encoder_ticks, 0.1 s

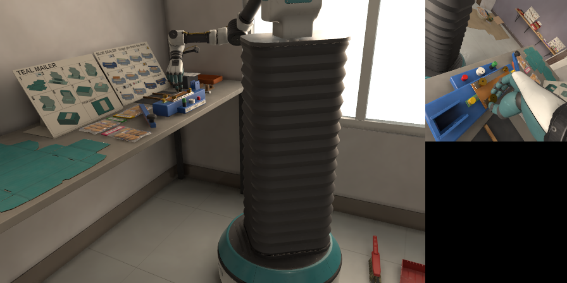R joints 14 41 74 76 -91 -90, 391 -419 865, 0 -1 -100, 17 99 -1, 19, tips 16 31 124, 24 64 125, 6 64 125, -10 40 66, -21 39 60. Torso joints 461. Base. Camera 405 1292 1277, -9 -92 -38, -99 11 -5
2205,2512,2889,2910,1009,1027,19,16,31,124,24,64,125,6,64,125,-10,40,66,-21,39,60,461,0,0,2048

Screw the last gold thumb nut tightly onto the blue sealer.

2049,2581,3043,2939,1270,1344,0,19,62,109,22,49,119,5,50,118,-10,40,64,-21,40,57,461,0,0,2048
